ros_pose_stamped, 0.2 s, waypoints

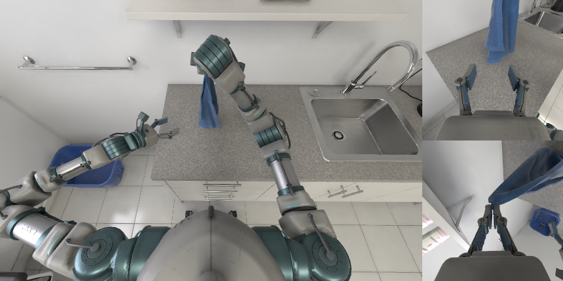R 579 27 1304, 77 13 -63, -64 12 -76, 2. L 468 168 1099, 66 -66 -36, -71 -71 0, 65. Base. Head 0 60. Camera 69 4 1675, 50 0 -87, 0 -100 0
right_pose: {position: {x: 0.5791, y: 0.0267, z: 1.3043}, orientation: {x: -0.618, y: 0.658, z: -0.239, w: 0.357}}
right_gripper: {position: 0.0019}
left_pose: {position: {x: 0.4677, y: 0.1679, z: 1.0988}, orientation: {x: 0.763, y: -0.315, z: 0.521, w: 0.215}}
left_gripper: {position: 0.0655}
base: {forward: 0.0000, left: 0.0000, turn_left: 0.000}
head: {pan: -0.001, tilt: 1.048}

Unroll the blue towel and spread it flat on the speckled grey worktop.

right_pose: {position: {x: 0.5790, y: 0.0267, z: 1.3044}, orientation: {x: -0.618, y: 0.659, z: -0.238, w: 0.357}}
right_gripper: {position: 0.0000}
left_pose: {position: {x: 0.4677, y: 0.1678, z: 1.0988}, orientation: {x: 0.763, y: -0.315, z: 0.521, w: 0.215}}
base: {forward: 0.0001, left: -0.0001, turn_left: 0.000}
head: {pan: -0.001, tilt: 1.046}
